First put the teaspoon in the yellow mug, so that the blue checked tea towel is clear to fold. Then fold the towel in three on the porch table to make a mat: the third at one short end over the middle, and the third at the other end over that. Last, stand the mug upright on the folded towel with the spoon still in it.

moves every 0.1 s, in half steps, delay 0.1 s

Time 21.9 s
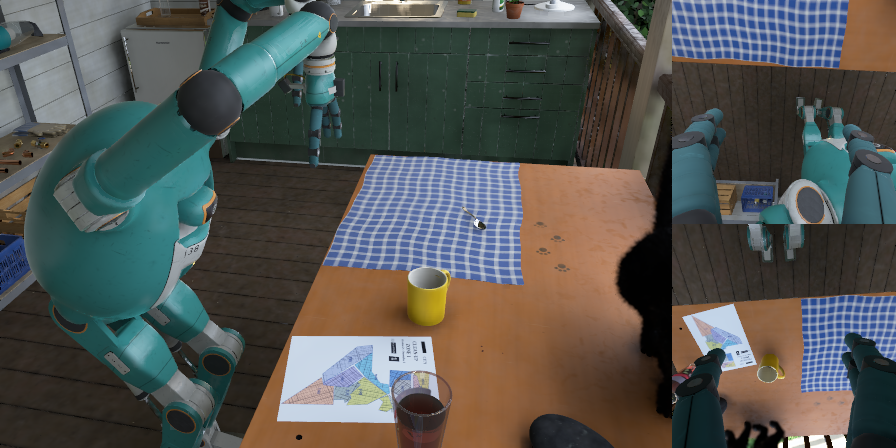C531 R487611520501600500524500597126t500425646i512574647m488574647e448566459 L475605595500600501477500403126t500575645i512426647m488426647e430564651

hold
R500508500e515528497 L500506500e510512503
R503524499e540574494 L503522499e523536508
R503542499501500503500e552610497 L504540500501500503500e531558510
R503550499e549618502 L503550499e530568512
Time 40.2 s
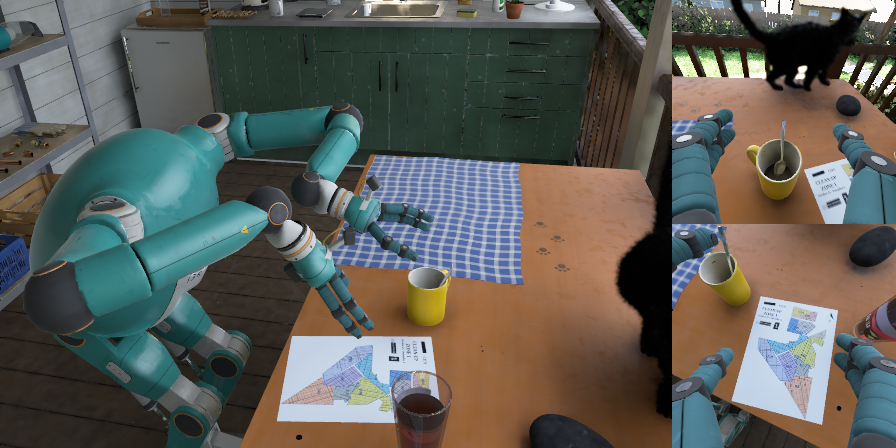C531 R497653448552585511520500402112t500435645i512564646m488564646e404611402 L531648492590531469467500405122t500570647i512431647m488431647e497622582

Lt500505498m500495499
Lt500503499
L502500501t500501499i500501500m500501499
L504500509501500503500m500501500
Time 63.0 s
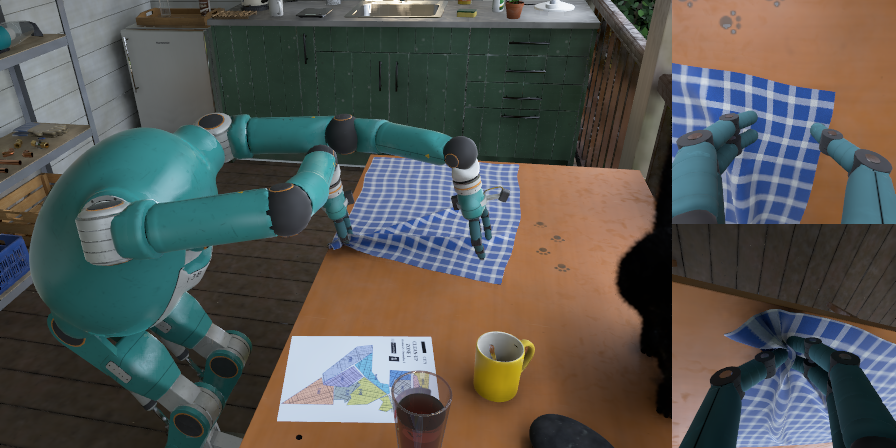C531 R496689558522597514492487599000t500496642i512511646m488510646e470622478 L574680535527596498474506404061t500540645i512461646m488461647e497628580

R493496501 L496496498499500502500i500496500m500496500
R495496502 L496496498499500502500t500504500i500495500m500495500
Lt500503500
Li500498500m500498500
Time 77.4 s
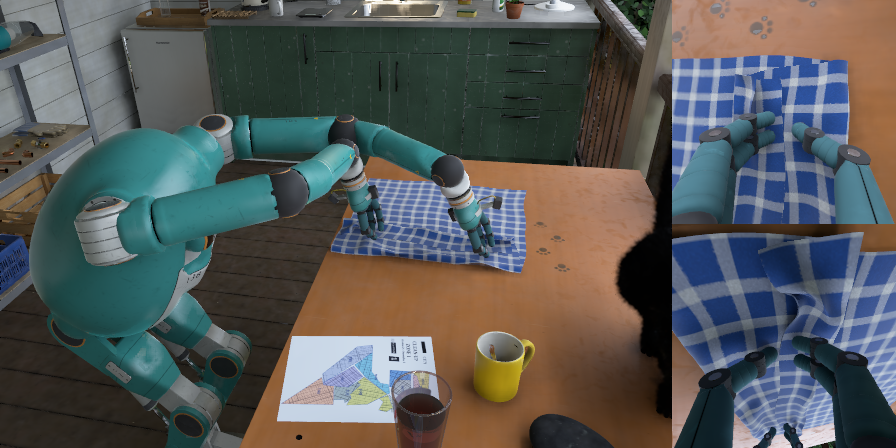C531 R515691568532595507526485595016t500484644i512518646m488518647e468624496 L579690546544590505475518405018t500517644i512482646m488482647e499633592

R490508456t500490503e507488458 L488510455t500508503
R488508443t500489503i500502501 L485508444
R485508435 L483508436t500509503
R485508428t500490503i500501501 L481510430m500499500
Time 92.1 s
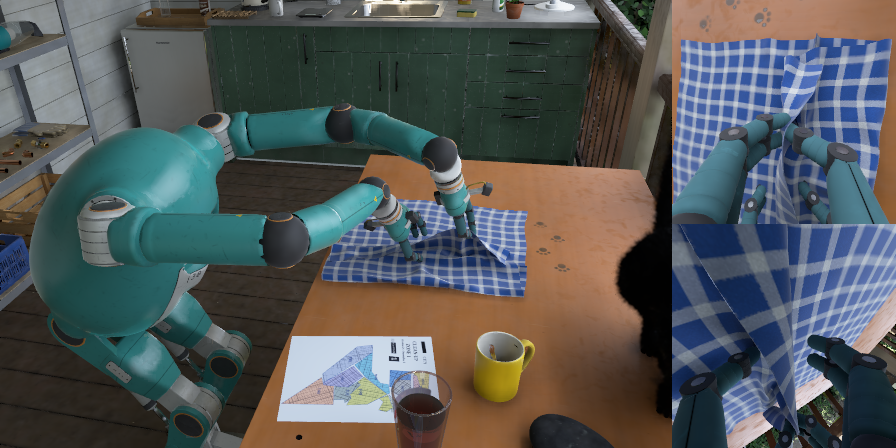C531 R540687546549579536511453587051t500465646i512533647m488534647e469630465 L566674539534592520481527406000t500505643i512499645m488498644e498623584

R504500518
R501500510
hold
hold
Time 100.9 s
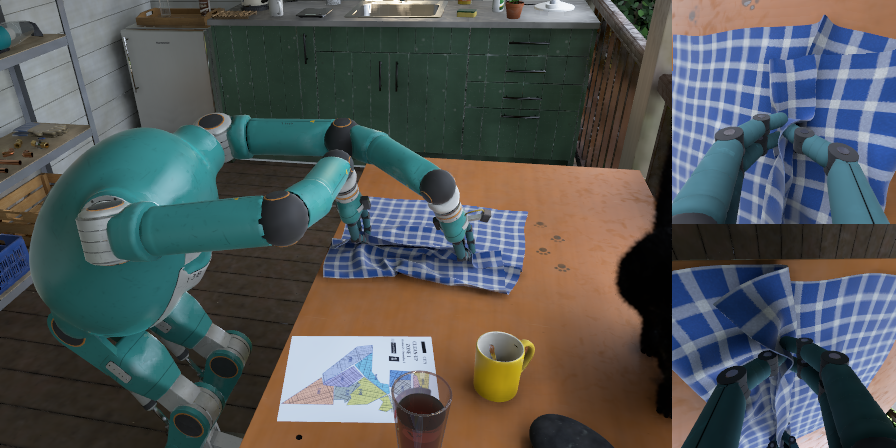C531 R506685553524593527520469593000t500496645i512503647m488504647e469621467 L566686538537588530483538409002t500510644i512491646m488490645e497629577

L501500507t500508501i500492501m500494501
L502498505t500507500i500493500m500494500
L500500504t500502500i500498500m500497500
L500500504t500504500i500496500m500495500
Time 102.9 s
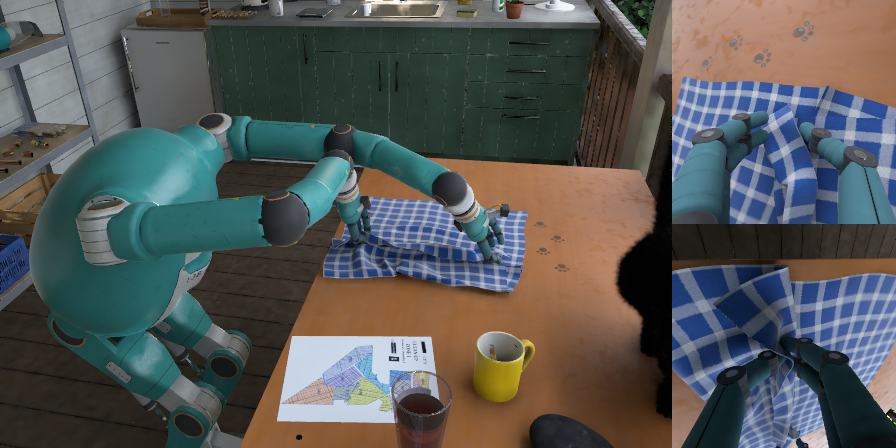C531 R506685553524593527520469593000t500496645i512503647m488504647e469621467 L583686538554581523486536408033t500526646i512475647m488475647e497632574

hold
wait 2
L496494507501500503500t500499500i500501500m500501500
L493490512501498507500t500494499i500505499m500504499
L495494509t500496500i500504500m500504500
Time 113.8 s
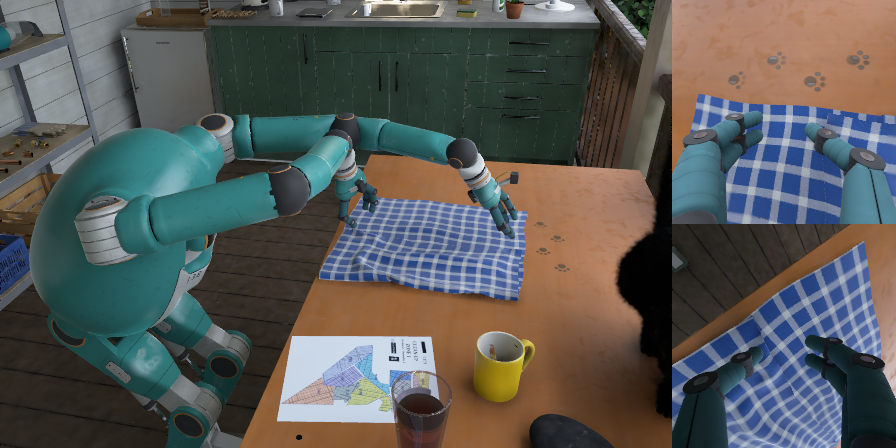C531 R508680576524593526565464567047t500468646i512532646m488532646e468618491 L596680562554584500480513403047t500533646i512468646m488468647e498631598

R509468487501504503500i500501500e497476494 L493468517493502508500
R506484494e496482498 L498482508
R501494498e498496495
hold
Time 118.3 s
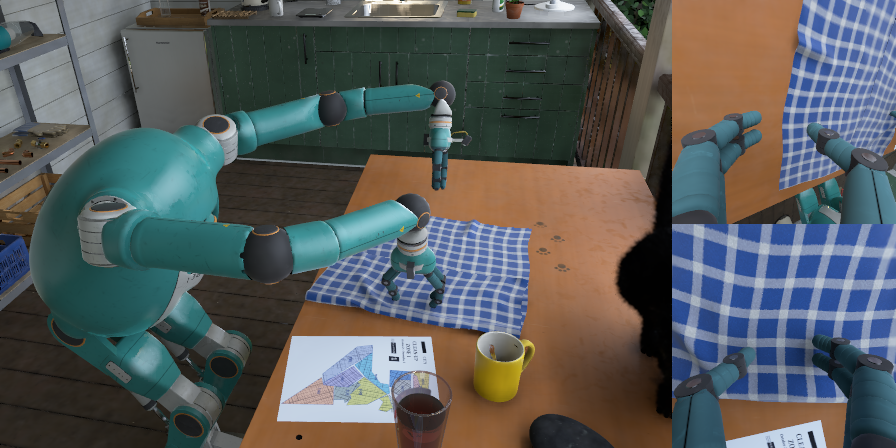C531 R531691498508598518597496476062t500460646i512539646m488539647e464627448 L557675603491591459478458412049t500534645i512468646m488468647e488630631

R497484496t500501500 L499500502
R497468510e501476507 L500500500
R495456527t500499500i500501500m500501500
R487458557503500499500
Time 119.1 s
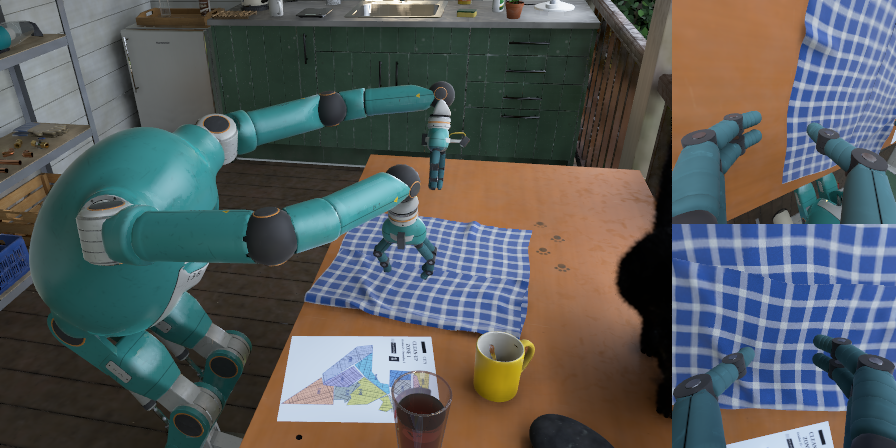C531 R527680517509598520597497474065t500458646i512540646m488540647e467620458 L557675603490591459478458412049t500534645i512468646m488468647e488630632

R478490616505504498500t500498500i500503500m500503500
R478492616505504498500t500498500
R477496617505502498500t500498500i500502500m500502500
R475498616505502498500t500498500
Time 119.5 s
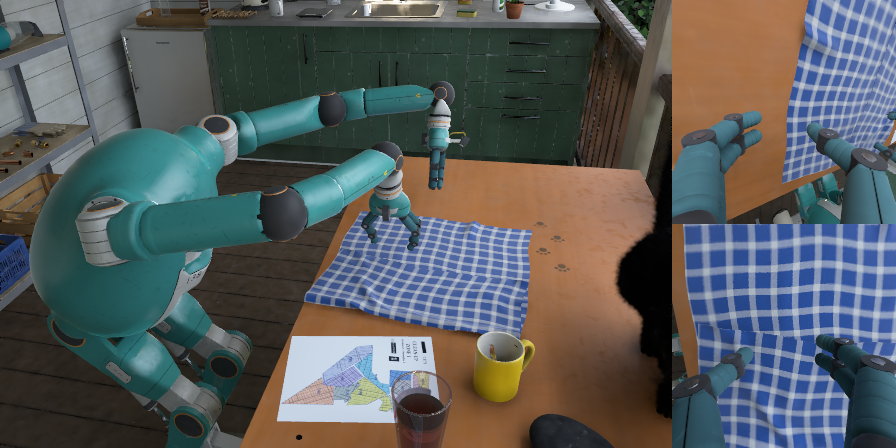C531 R522678543510597523596496472069t500456646i512543646m488543647e469619474 L557675603490591459478458412049t500534645i512468646m488468647e488630632

R476502615504504497500t500498500i500502500m500502500e498498586
R478504616505504496500e495500593
R478506616506502497500e489504594
R479510609505502498500
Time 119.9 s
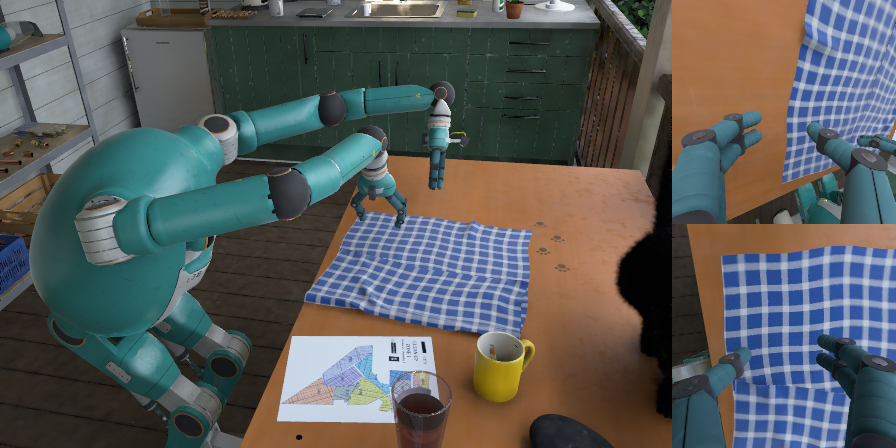C531 R517678569513596526595496470073t500455646i512544646m488545647e468620494 L557675603490591459478458412049t500534645i512468646m488468647e488630632

R480508599505502498500
R484506575504502497500
R489504549
R495502525
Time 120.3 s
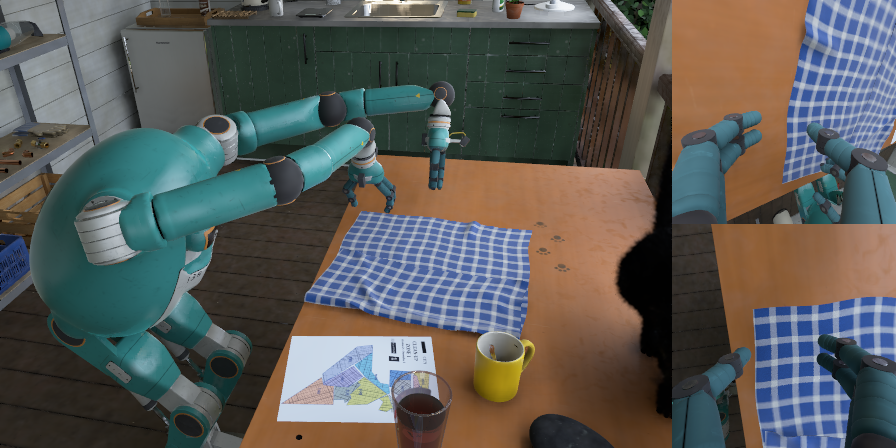C531 R514679588514595529595496468073t500454646i512545646m488545647e463623510 L557675603490591459478458412049t500534645i512468646m488468647e488630632

hold
hold
hold
R501500498499494497500 L504500497500490504500
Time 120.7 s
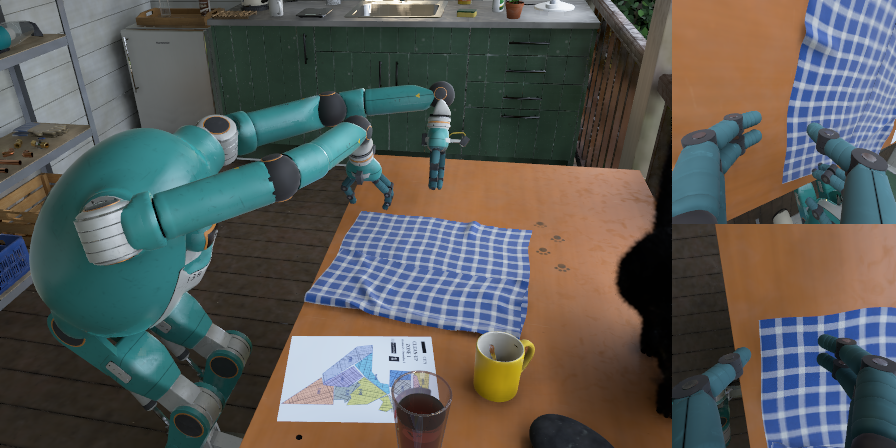C531 R513680590514595529595495468073t500454646i512545646m488545647e463623511 L557675603490591459478458412049t500534645i512468646m488468647e488630632

R501500498497486494500 L507500495502478508500
R501498498494476490500 L510500490502460513500
R501498498491466488500 L514502487504446518500t500499500m500501500
R503498499490460485500 L517502486503438520500m500501500
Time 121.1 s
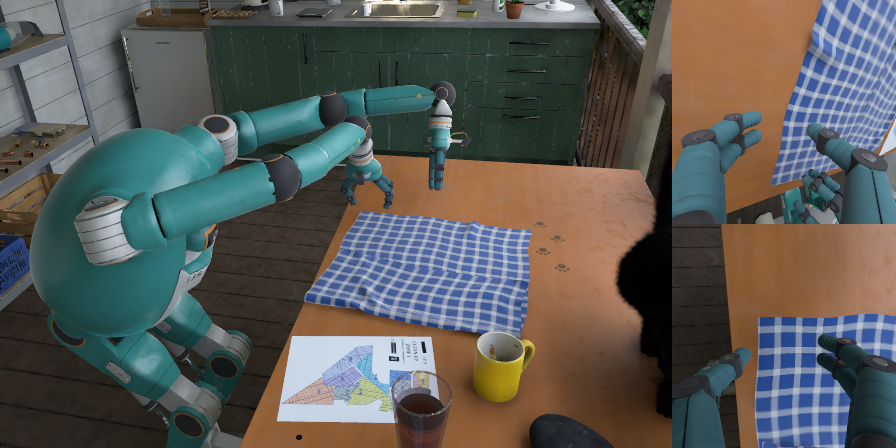C531 R514679589516595528598489482073t500454646i512545646m488545647e463623512 L558675602492591458501458409049t500534645i512468646m488468647e489630631

R503498499488458484500 L519502483502436522500
R501496498488458484500 L518502485501434523500
R501498498488458484500 L519502483501432523500
R504498497487458486500e495490509 L520504484501432523500i500501500e502492492
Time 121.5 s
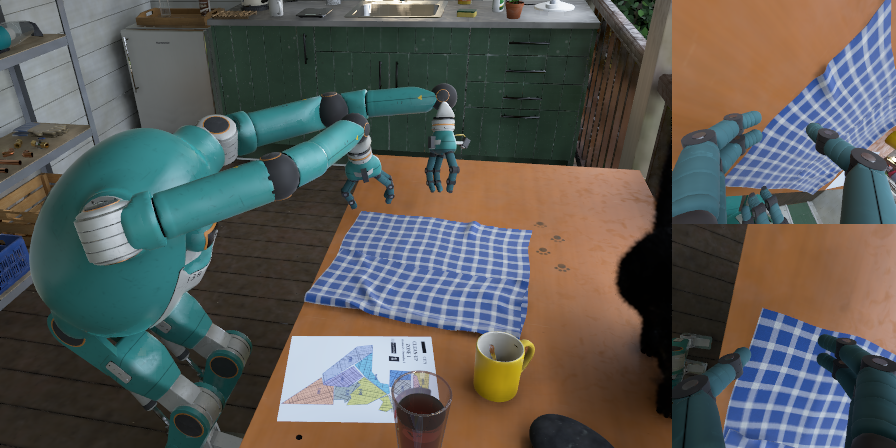C531 R514679589519595524596478514073t500454646i512545646m488545647e462622512 L562676598498591458550464421048t500533645i512468646m488468647e490630629

R503498499485456485500 L519504483499434522500t500499500i500500501
R503498499485456485500 L518504485496434523500i500501500
R501500498484458487500 L518506485496432523500
R502500496486458488500 L520506484496432523500m500501500
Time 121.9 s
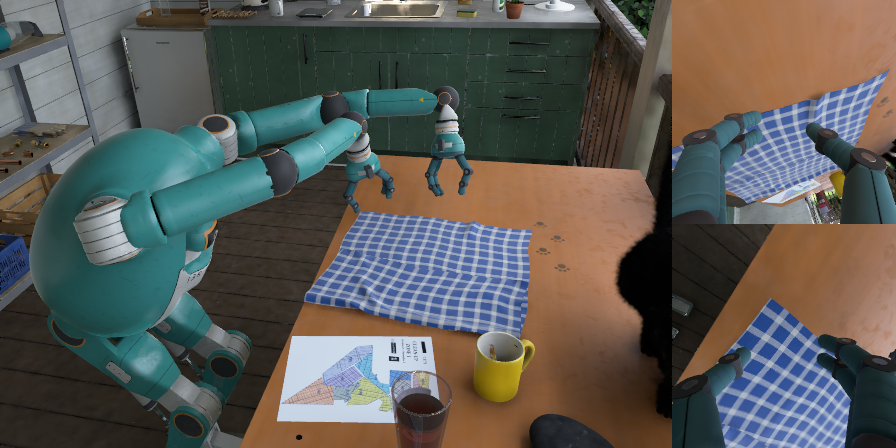C531 R515678588521595520583471547073t500454646i512545646m488545647e461621515 L567677595504590457587476457047t500533646i512468647m488468647e490629628

R501500498486458488500 L519506483494434524500i500501500
R504500497484458487500 L519508483492434523500
R503500499484456487500 L518508485492434523500t500499500
R501502498483456489500 L518510485491434525500t500495499i500503499m500503499
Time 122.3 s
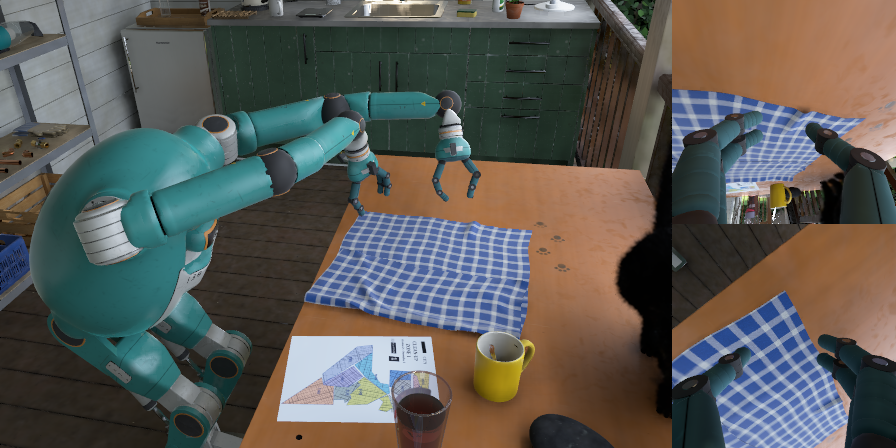C531 R515678588525595517561471574073t500454646i512545646m488545647e461621515 L571678591510590457599492506046t500533646i512469646m488469647e491630626

R501502498483458489500 L519510483489434524500t500499500i500501500m500501500
R502502496483458489500 L519510483489434524500
R504502497482458490500e496494507 L518512485489434524500
R504502497484458491500 L518512485487434525500
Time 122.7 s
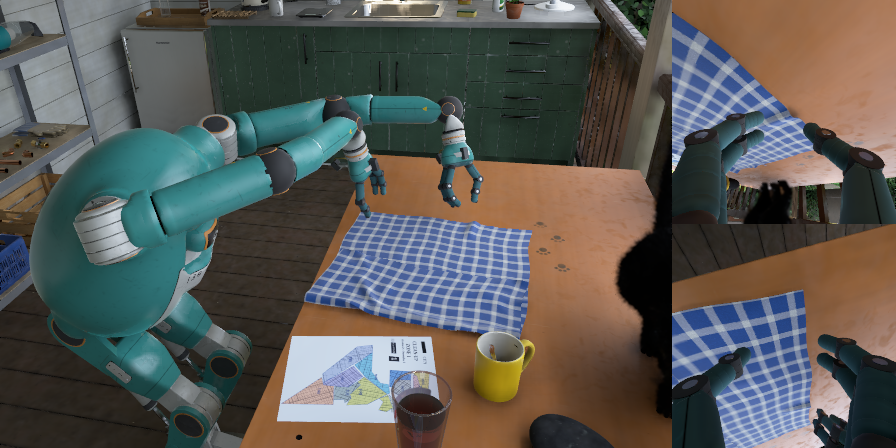C531 R516679587528595514535477591073t500454646i512545646m488545647e461621516 L575680588515589457587509548043t500531645i512470646m488470646e492631624

R503502499482458490500 L518512485485436524500
R502504496482460492500 L518512485485438524500
R501504498483462493500 L518512485486442522500
R501502498489472494500 L513508489490456515500
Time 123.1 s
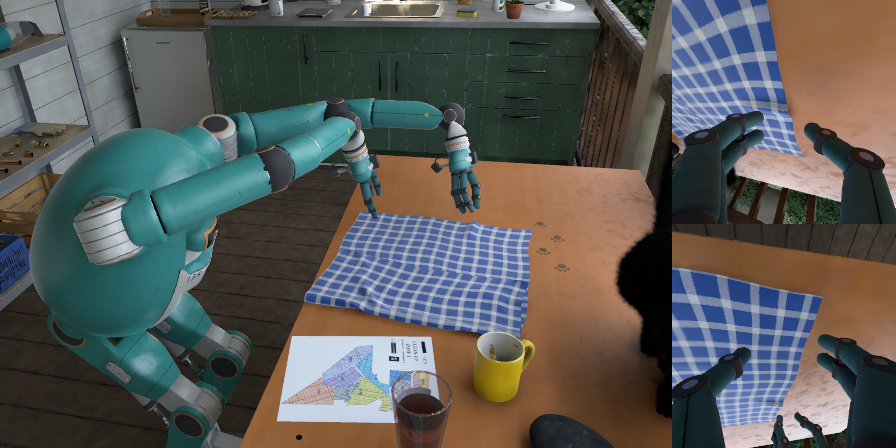C531 R516679587530595509500490600073t500454646i512545646m488545647e459621518 L579683584521587456547531583044t500531645i512470646m488470646e493632621

R500502500493482496500 L508506493492472510500
R502500501496490498500 L504504497497486505500
L501502498499496502500
hold
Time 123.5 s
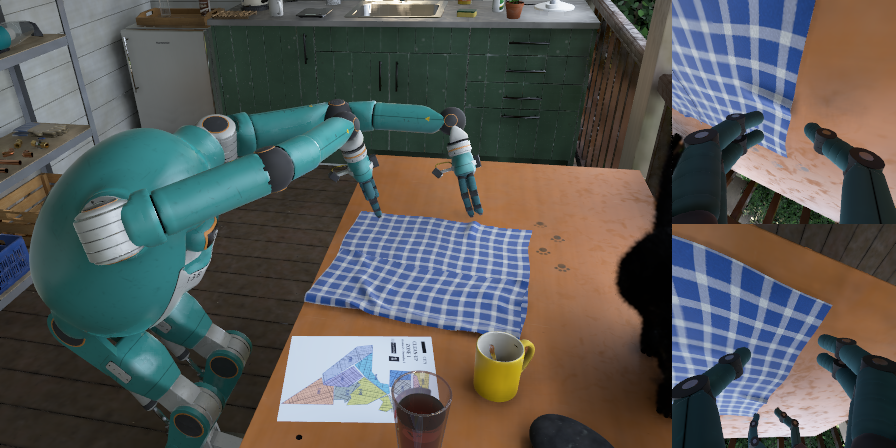C531 R517680587531595509487495599073t500454646i512545646m488545647e459621518 L581684583523587457528537589044t500531645i512470646m488470646e493632621

hold
L498504499
R502500501 L498508495501500503500
R505500503 L497514489
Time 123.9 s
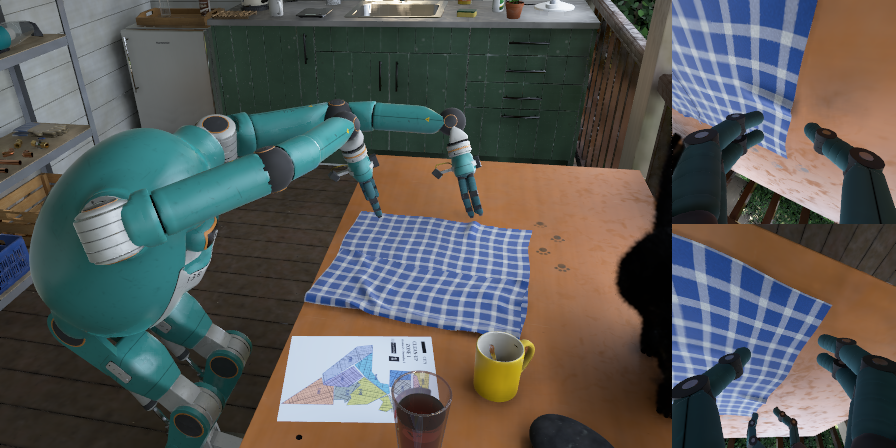C531 R517680587531595509487495599073t500454646i512545646m488545647e459621518 L581685582523587457528537589044t500531645i512470646m488470646e494633620

R505500503 L494518485503502504500
R503500504 L494518485502502505500
R503500504 L494512481
L495506479501500503500
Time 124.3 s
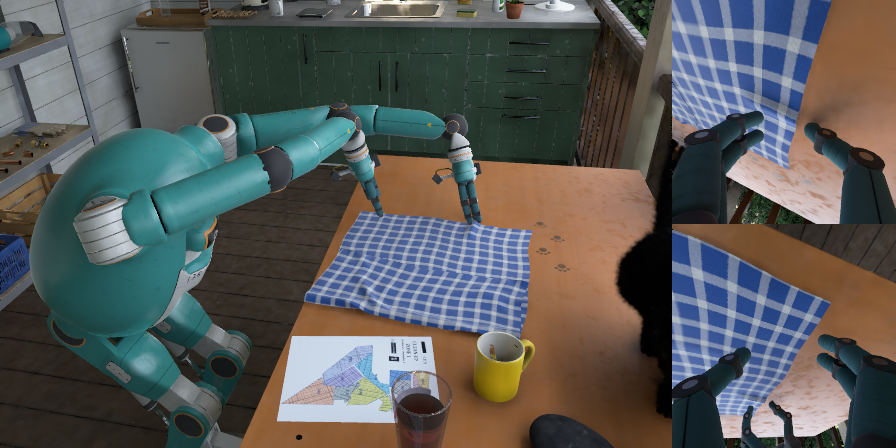C531 R518680587531595509487495599073t500454646i512545646m488545647e458622520 L579688579520588457528537589044t500531645i512470646m488470646e494634618

L495504479501500503500
L495504477500502504500
L494504478
L494504478501500503500
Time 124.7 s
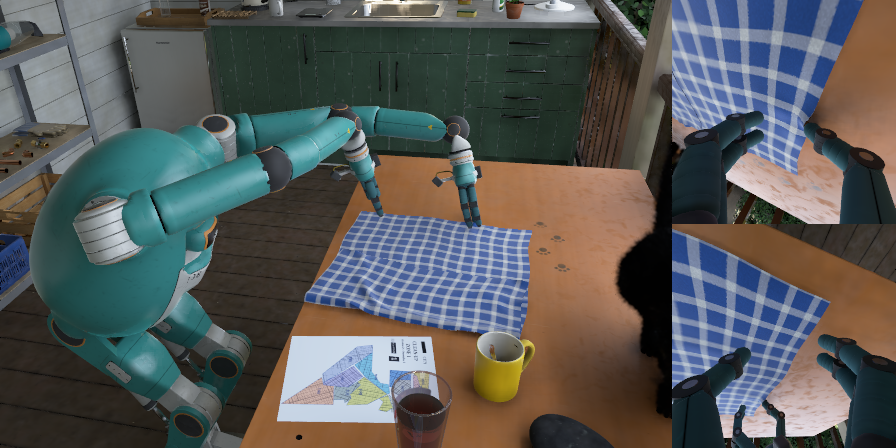C531 R518680587531595509487495599073t500454646i512545646m488545647e458622520 L578688575518589457528537589044t500531645i512470646m488470646e495634616

L494504478501500503500
L495504477
L495504479500502504500
L496504486
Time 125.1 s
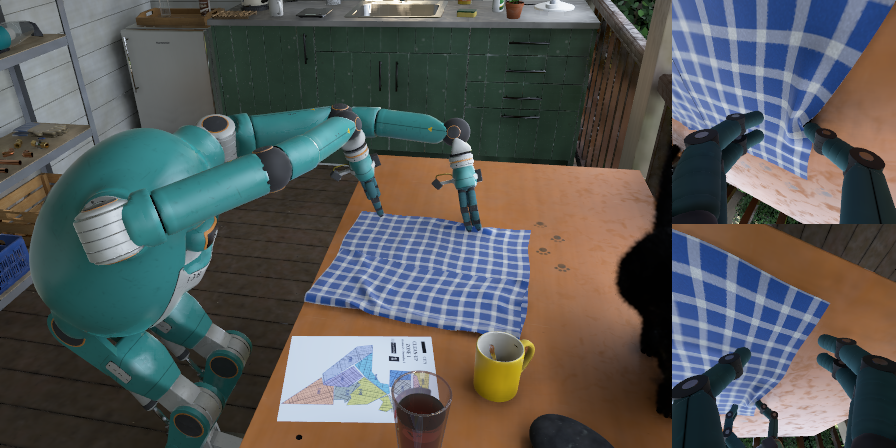C531 R518680587531595509487495599073t500454646i512545646m488545647e458622520 L577688570516589458527537589044t500531645i512470646m488470646e496634614

L499504490
L498504495
hold
Lt500501501
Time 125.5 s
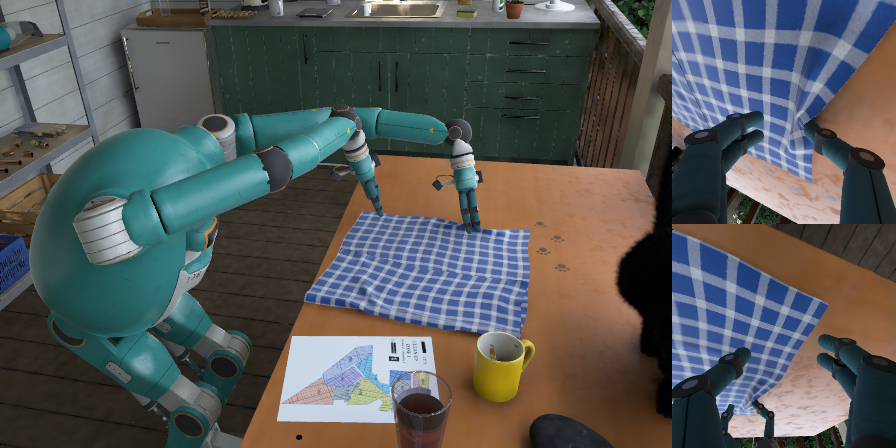C531 R518680587531595509487495599073t500454646i512545646m488545647e458622520 L577688569516589458527537589044t500531645i512470646m488470646e496634613

hold
L499504502
R502504501 L501504510500500500500
R503510499 L505502521499498497500t500502500
R503516499 L508498536
R503520499 L505496546499500497500t500504500i500499500m500499500
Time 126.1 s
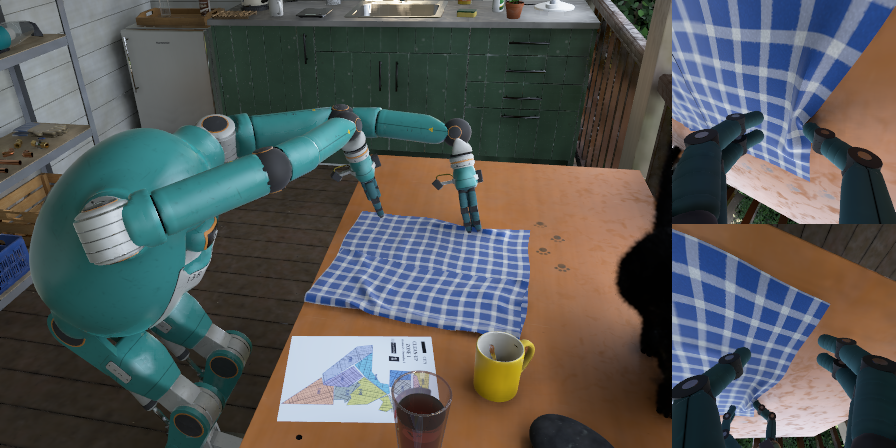C531 R518681587531595509487495599073t500454646i512545646m488545647e458623520 L578688572517589458527537589043t500530646i512470646m488470646e495634615

R501522498 L496492548499500502500
R501522498 L487488545502502505500i500498500m500498500
R501522498 L480488537503502511500
R500522500 L475490529504502514500i500498500m500498500
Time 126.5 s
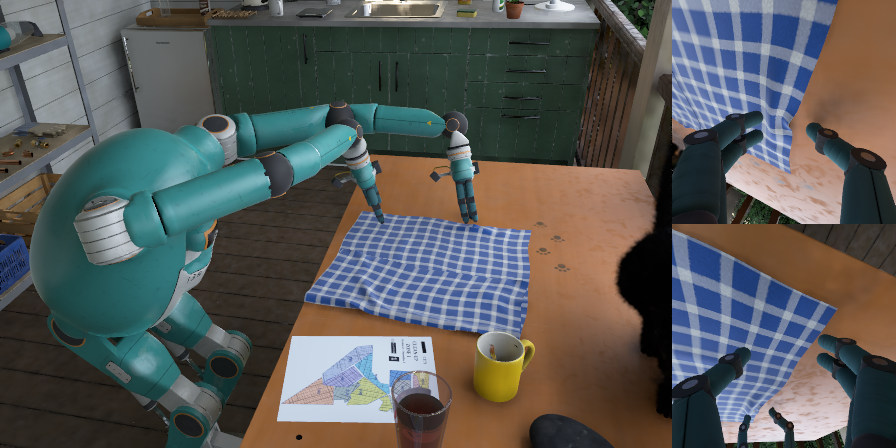C531 R518686587531595509487495599073t500454646i512545646m488545647e459626520 L576686582514590458527537589047t500533646i512469646m488469646e494632620

R499524502 L471492523504504514500
R499526502e499508506 L470494518504504514500
R500522500 L475496512504502514500
R500514500 L483498506503502511500
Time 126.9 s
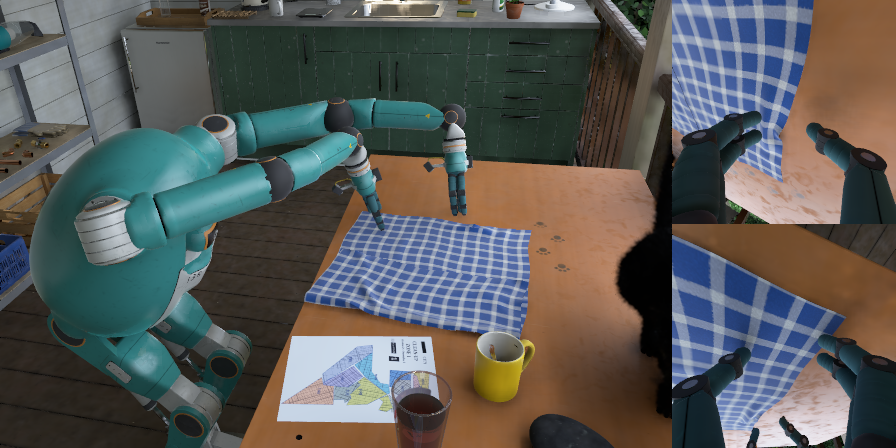C531 R518691587531595509487495599073t500455645i512545646m488545647e458628521 L569685587504592461525537589049t500534646i512468646m488467646e493631621

R500514500 L492500502
hold
hold
Rt500499501i500500501
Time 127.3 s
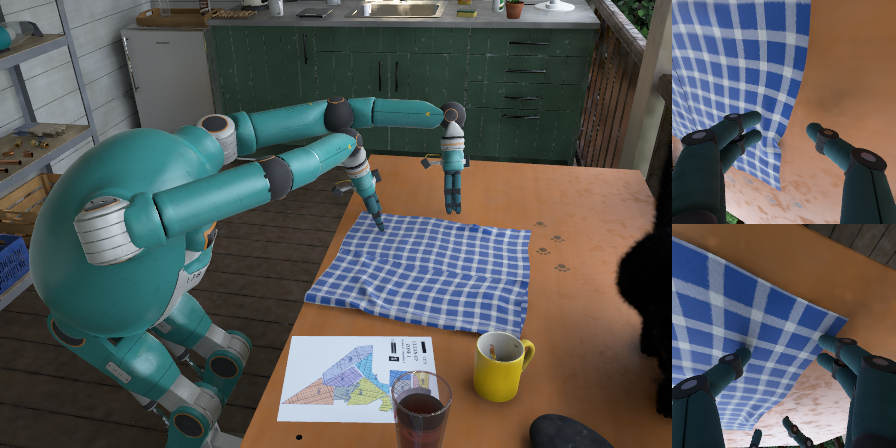C531 R518691587532594508487496599073t500455645i512545646m488545647e458628521 L568684587501592461524537590049t500534646i512467646m488467646e493631621

Rt500498501
hold
L503502499
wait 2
L502502501
Rt500497500
hold
Rt500504500i500497500m500497500
R501512498504500502500t500513499i500490499m500490499
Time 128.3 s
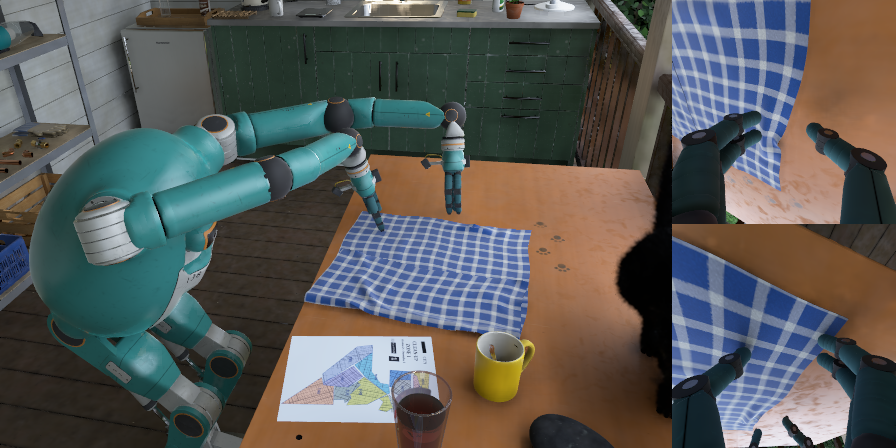C531 R518691587532594508487496599073t500455645i512545647m488545647e458628521 L568684587501592461524537590049t500534646i512467646m488467646e494631621

R499510497t500525496i500481498m500482498
R498510499504500502500t500536491i500472495m500474495
R498510499t500531491i500476495m500477495
R501508494502500501500t500487503i500505502m500507502
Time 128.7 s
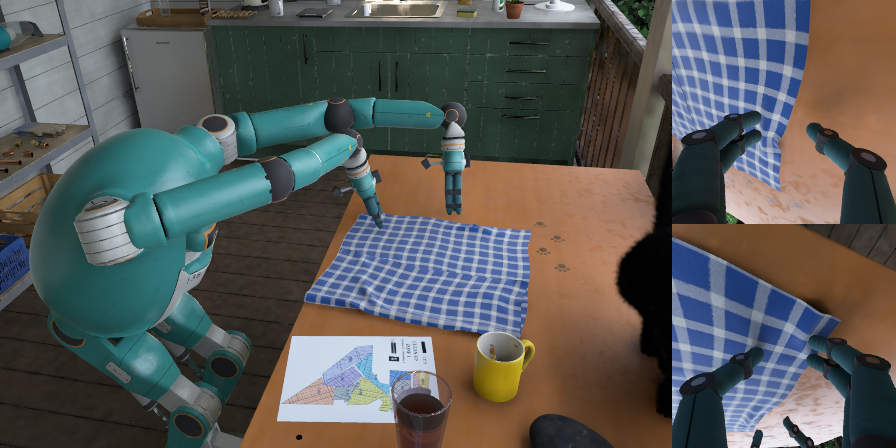C531 R518691587531595510487494599026t500482640i512527644m488524644e460628519 L568684587501592461524537590049t500534646i512467646m488467646e494631621

R501504494t500477507i500515504
Ri500520505
R499508497t500490503i500513504m500504501
R500508496502500501500t500492502i500508502
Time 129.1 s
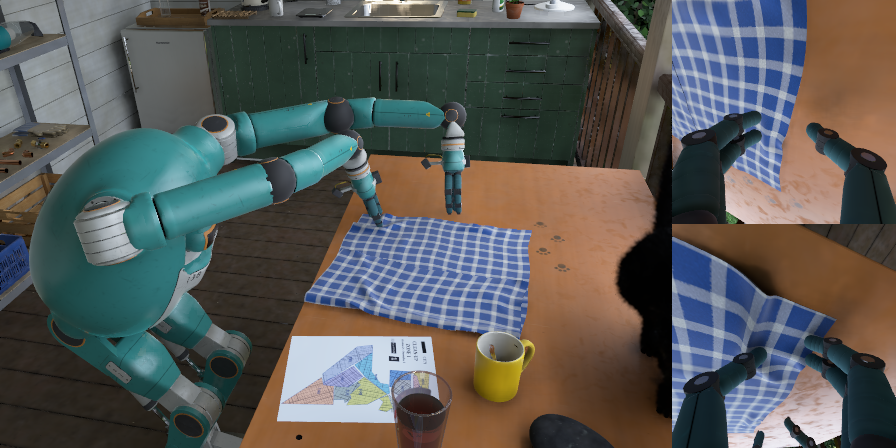C531 R518691586531594511487493599045t500471644i512534646m488534647e460627517 L568684587501592461524537590049t500534646i512467646m488467646e494631621

R498510495t500500501i500499500m500497499
Rt500508499i500490498m500492498
R497510496501500503500t500518495i500481495m500485496
R497510496t500528489i500474493m500477494
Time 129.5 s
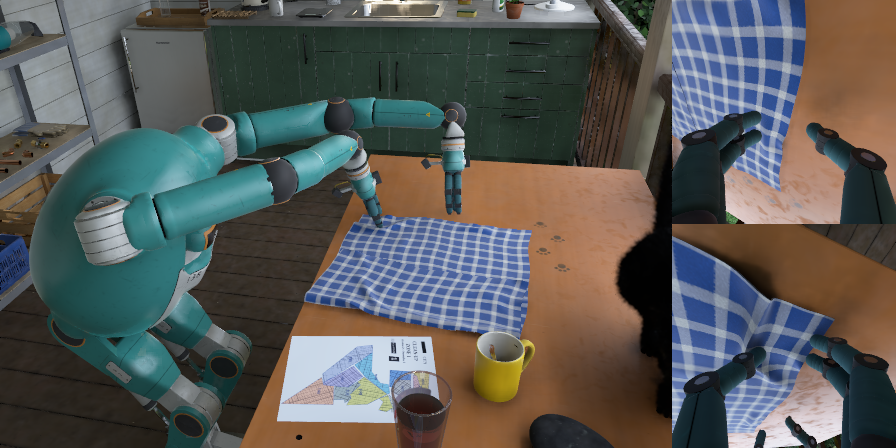C531 R518691585531594511487492599043t500472644i512535647m488531646e461627516 L568684587501592461524537590049t500534646i512467646m488467646e494631621

R499508497t500527488i500476493m500478493
R500504496502500501500t500487505i500504503m500506503
R500502496t500484509i500510505m500510505
R500502496502500501500t500478510i500514507m500512506
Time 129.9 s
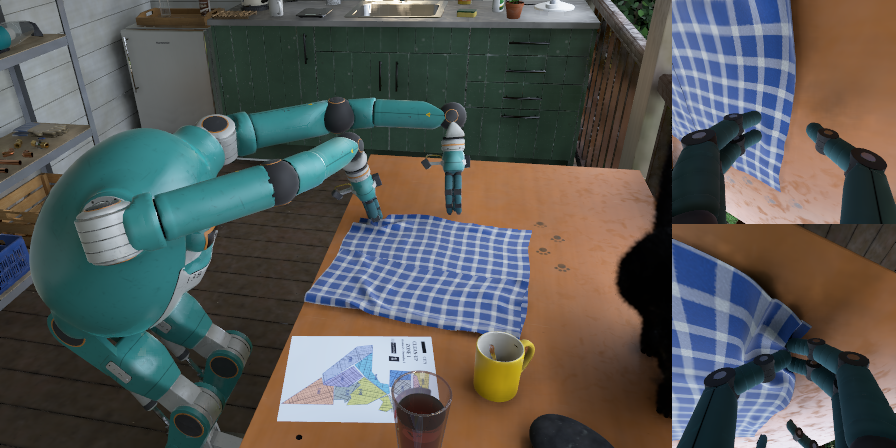C531 R518691585530595513487491599007t500490640i512514642m488515643e462627514 L568684587501592461524537590049t500534646i512467646m488467646e494631621

R498504499502500501500t500492504i500508505m500502502
R499506497503500504500t500499501i500501501m500498499
R497508496t500510497i500491498m500489497
R498510495t500521491i500482493m500482493
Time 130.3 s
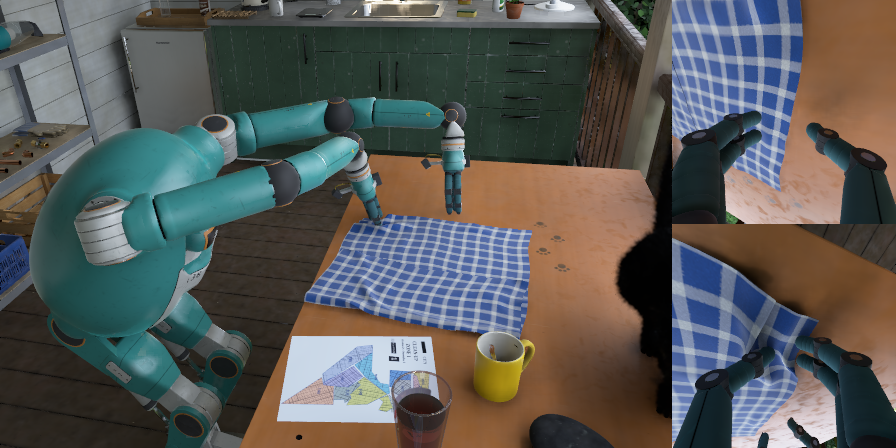C531 R518691584529595515487489599021t500483644i512521646m488520646e463627512 L568684587501592461524537590049t500534646i512467646m488467646e494631621

R497508496504500502500t500525487i500477491m500479492
R500506496t500520489i500480492m500482493
R500502496503500504500t500514493i500485495
Rm500487495
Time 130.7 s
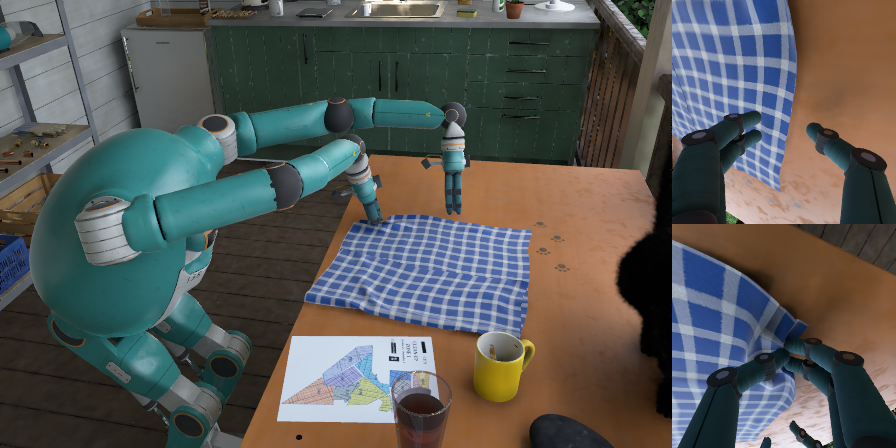C531 R517692584528595516487487598000t500497639i512508642m488507642e464627510 L568684587501592461524537590049t500534646i512467646m488467646e494631621

R500502496t500515491i500485494m500487494
Rt500516491i500484493m500486494
R500504496t500517490
R500502496i500484493
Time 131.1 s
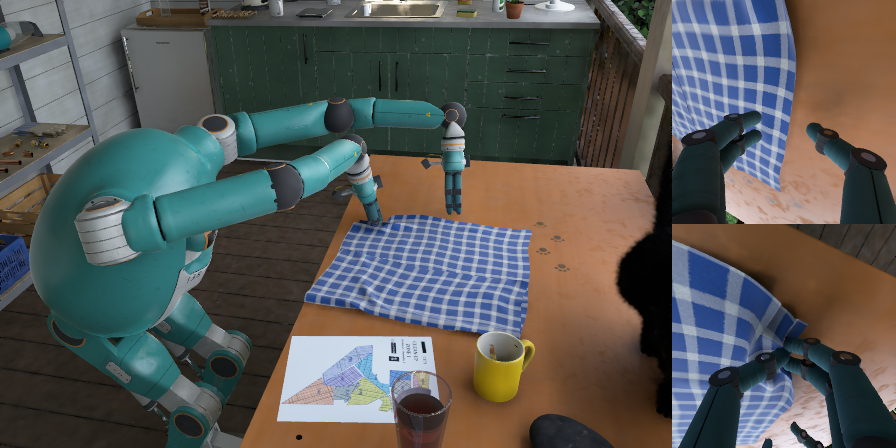C531 R517691583527595517488486598000t500497640i512508643m488505642e464627509 L568684587501592461524537590049t500534646i512467646m488467646e494631621

R498502495i500483492m500485493
Rt500518489
R499502497i500483492
R500502496
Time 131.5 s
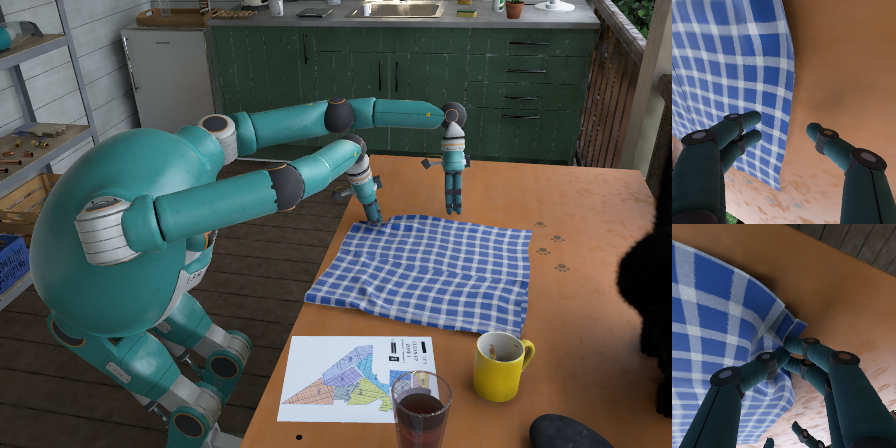C531 R517691582527595517488486598000t500498640i512508644m488505643e465627508 L568684587501592461524537590049t500534646i512467646m488467646e494631621

Ri500482492m500484492
hold
Rt500519488
Ri500482491
hold
R499500497m500484492
R499492497
